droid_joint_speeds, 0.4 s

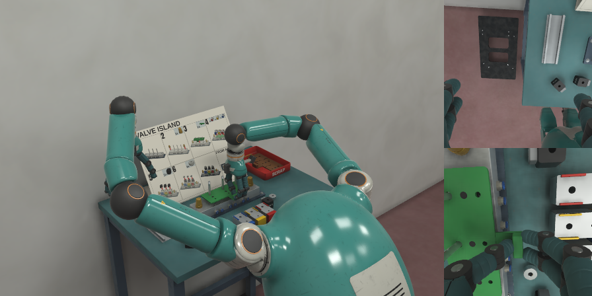R joints 132 51 -72 106 106 -97 -95, 454 -39 77, 3 -2 -100, -100 0 -3, 6, tips 0 -12 145, 12 11 146, -12 11 146. L joints 169 86 -104 84 -61 115 -57, 470 346 261, 0 0 -100, 0 -100 0, 126, tips 0 75 145, 12 -74 147, -12 -74 147. Torso joints 323. Base. Camera -750 920 1007, 72 -54 -44, -61 -79 -3

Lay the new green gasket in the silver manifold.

[-0.05, -0.01, -0.02, 0.04, -0.06, 0.04, 0.02, 1.00, 0.000, 0.000, 0.000, 0.000, 0.000, 0.000, 0.000, 0.000, 0.000, 0.00, 0.00, 0.00, 0.00, 0.00, 0.00, 0.00, 0.00, 0.000, 0.000, 0.000, 0.000, 0.000, 0.000, 0.000, 0.000, 0.000, 0.000, 0.000, 0.000, 0.000]
